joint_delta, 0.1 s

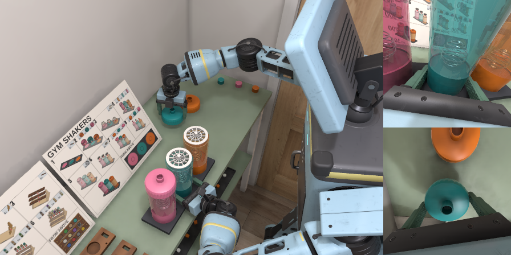R joints 89 37 -98 58 -89 75 -67, 574 -348 61, 0 0 -100, -100 1 0, 97. L joints 71 22 -117 101 -37 -60 -65, 459 -20 32, 83 -52 -22, -53 -85 0, 82. Torso joints 514. Base. Camera 281 651 1106, 14 -66 -74, -98 -20 0

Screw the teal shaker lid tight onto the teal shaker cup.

R550505511546506554463488 L499500500499500500501490 B500500500
